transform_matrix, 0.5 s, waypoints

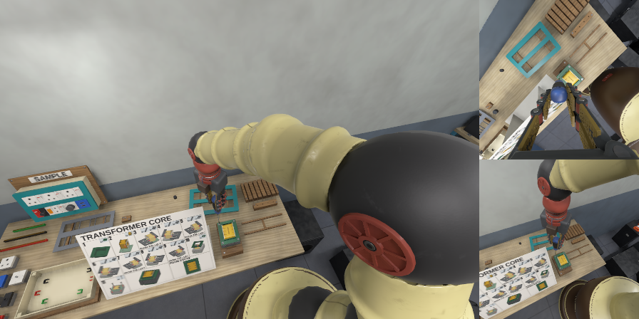R 416 178 1051, 0 -1 -100, -69 -73 0, 31. Base. Camera 51 176 1687, 64 -15 -75, -22 -97 0
matrix: 0.726 -0.688 0.001 0.416 -0.688 -0.726 -0.005 0.178 0.004 0.003 -1.000 1.051; gripper: 0.031
base: 0.000 0.000 0.000

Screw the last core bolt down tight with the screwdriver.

matrix: 0.725 -0.689 0.001 0.417 -0.689 -0.725 -0.005 0.179 0.004 0.003 -1.000 1.041; gripper: 0.025
